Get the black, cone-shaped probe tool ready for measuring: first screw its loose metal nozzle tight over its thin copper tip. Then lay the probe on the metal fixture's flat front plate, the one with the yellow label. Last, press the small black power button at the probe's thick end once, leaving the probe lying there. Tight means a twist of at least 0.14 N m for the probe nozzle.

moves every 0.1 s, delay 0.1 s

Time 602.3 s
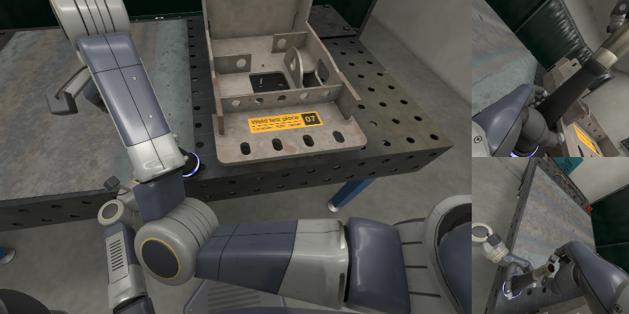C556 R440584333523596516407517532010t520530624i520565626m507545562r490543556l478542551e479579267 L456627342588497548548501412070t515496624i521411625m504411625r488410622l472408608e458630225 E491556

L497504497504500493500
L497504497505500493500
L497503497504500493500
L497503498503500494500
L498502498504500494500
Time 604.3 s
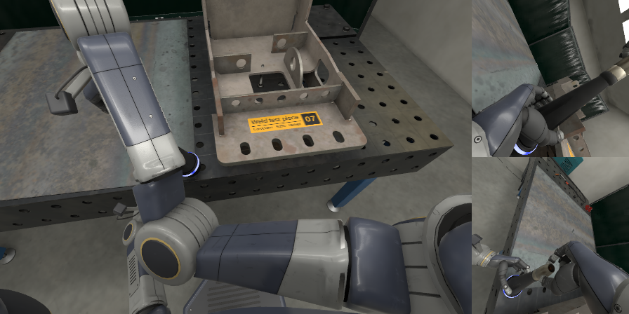C556 R440584333523596516407517532010t519530624i520565626m507545562r490543556l478542551e478579267 L452631339572470562564494423064t515493625i521414625m505413625r488413622l472411609e468627221 E491556

hold
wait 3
L501500500
hold
hold
L501500499
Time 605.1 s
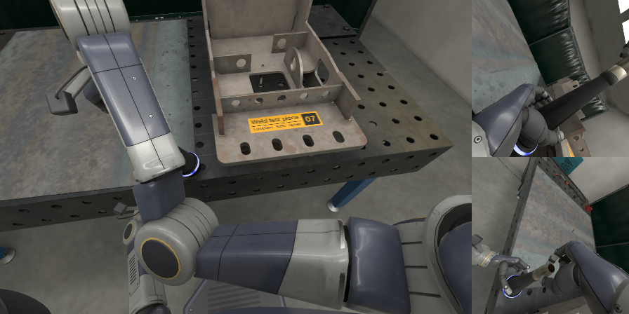C556 R440585333523596516407517532010t519530624i520565626m507545562r490543556l478542551e479579267 L452631339572470562564495423064t515493625i521414625m505413625r488413622l472411609e467627221 E491556

hold
Lt500496500i500505500m499505500r500505500l500505500
hold
Lt500496500i500505500m500505500r500505500l500505500
Lt500496500i500505500m500505500r500505500l500505500
Lt500496500i500505500m500505500r500505500l500505500
Lt500496500i500505500m500505500r499500500l500505500
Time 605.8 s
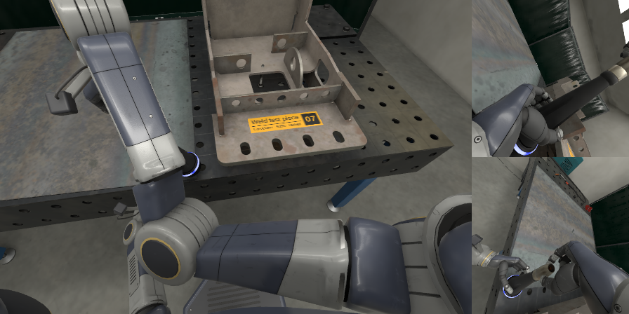C556 R440585333523596516407517532010t519530624i520565626m507545562r490543556l478542551e479579267 L452631339572470562564495423054t515488625i521420625m504419625r488418622l473418609e468627221 E491556

Lt500496500i500505500m500501500r500499500l500499500
Rt503524491i500474489 Lt500501500i500505500m500499500l500499500
Lt500492499m500503499r500501500l500501500
Lt502475495i499512498m500509498r500503500l500501500
Rt502524491i502475490 Lt503459487i499520495m500512497r500505499l500502500
